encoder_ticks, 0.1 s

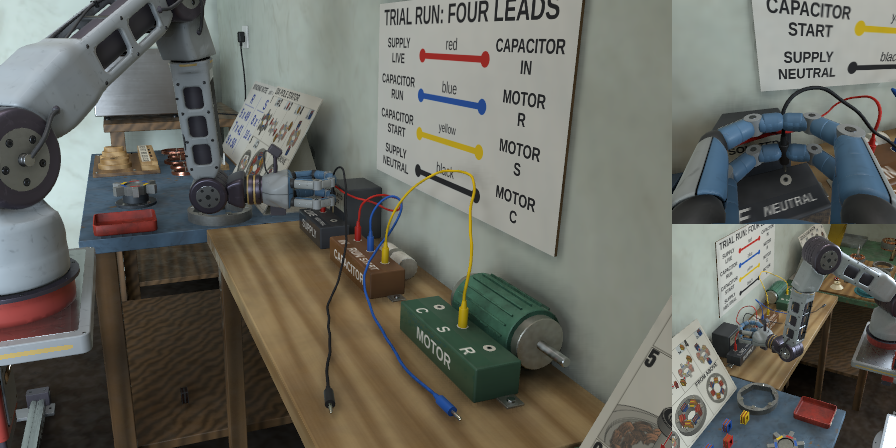R joints -46 53 119 -119 86 -97, 853 262 112, 97 -26 0, -26 -97 0, 0, tips 19 -6 129, 18 5 130, -18 9 129, -18 -10 129. Torso joints 380. Base. Camera 447 -867 404, 32 90 -29, 94 -34 0
1526,2656,3398,698,3027,944,0,19,-6,129,18,5,130,-18,9,129,-18,-10,129,380,0,0,2048

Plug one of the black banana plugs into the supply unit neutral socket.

1526,2656,3398,698,3026,944,0,19,13,114,18,-23,105,-18,-17,108,-18,18,107,380,0,0,2048
